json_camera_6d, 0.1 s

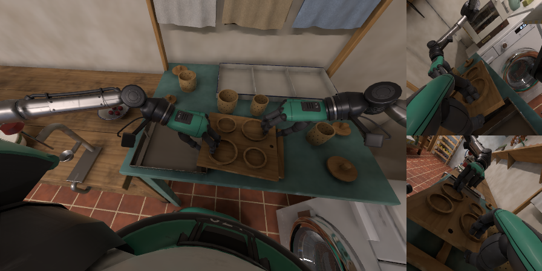R 215 -12 450, -31 46 83, -93 -35 -15, 27, tips 15 26 124, 23 67 125, 6 68 125, -10 43 56, -22 41 51. L 5 35 425, 35 58 74, -91 3 41, 27, tips 15 -26 124, 24 -68 125, 6 -68 126, -10 -43 56, -22 -42 51. Base. Head 14 52. Camera 433, -2 -55 -83
{"right": {"position": [0.215, -0.012, 0.450], "rotation": [-0.218, 0.816, -0.535, -0.926, -0.347, -0.151], "gripper": 0.027, "thumb": [0.015, 0.026, 0.124], "index": [0.023, 0.067, 0.125], "middle": [0.006, 0.068, 0.125], "ring": [-0.010, 0.043, 0.056], "little": [-0.022, 0.041, 0.051]}, "left": {"position": [0.005, 0.035, 0.425], "rotation": [-0.219, 0.816, -0.535, -0.911, 0.026, 0.412], "gripper": 0.027, "thumb": [0.015, -0.026, 0.124], "index": [0.024, -0.068, 0.125], "middle": [0.006, -0.068, 0.126], "ring": [-0.010, -0.043, 0.056], "little": [-0.022, -0.042, 0.051]}, "base": [0.000, 0.000, 0.000], "head": [0.250, 0.900]}

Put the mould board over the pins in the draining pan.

{"right": {"position": [0.213, -0.016, 0.443], "rotation": [-0.218, 0.816, -0.536, -0.924, -0.349, -0.155], "gripper": 0.012, "thumb": [0.017, 0.048, 0.117], "index": [0.023, 0.055, 0.121], "middle": [0.006, 0.058, 0.121], "ring": [-0.010, 0.043, 0.056], "little": [-0.021, 0.041, 0.051]}, "left": {"position": [0.003, 0.030, 0.417], "rotation": [-0.219, 0.815, -0.537, -0.909, 0.029, 0.415], "gripper": 0.012, "thumb": [0.017, -0.047, 0.117], "index": [0.022, -0.058, 0.122], "middle": [0.005, -0.055, 0.121], "ring": [-0.010, -0.043, 0.056], "little": [-0.022, -0.042, 0.051]}, "base": [0.000, 0.000, 0.000], "head": [0.249, 0.900]}
